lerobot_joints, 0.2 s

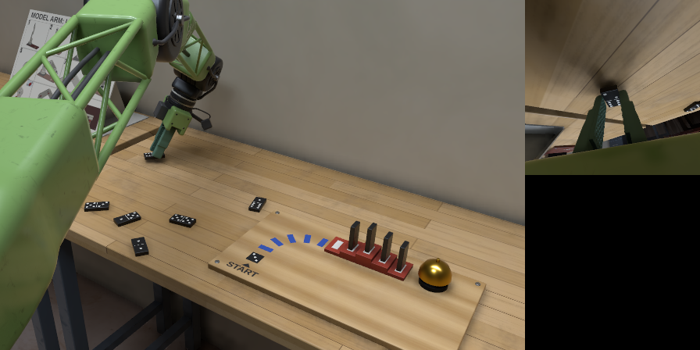R joints 1 74 47 27 74 -126, 1109 87 14, -19 44 -88, -91 -40 -1, 23. Torso joints 687. Base. Camera -51 -256 579, 89 6 -46, 8 -100 2
{"j1.pos": 1.1, "j2.pos": 73.5, "j3.pos": 46.9, "j4.pos": 27.2, "j5.pos": 74.2, "j6.pos": -125.9, "grip.pos": 22, "t1.pos": 687.0, "forward.pos": 0.0, "left.pos": 0.0, "turn_left.pos": 0.0}

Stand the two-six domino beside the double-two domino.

{"j1.pos": 1.1, "j2.pos": 72.5, "j3.pos": 47.0, "j4.pos": 27.1, "j5.pos": 75.1, "j6.pos": -125.5, "grip.pos": 14, "t1.pos": 687.0, "forward.pos": -0.1, "left.pos": -0.2, "turn_left.pos": 0.0}
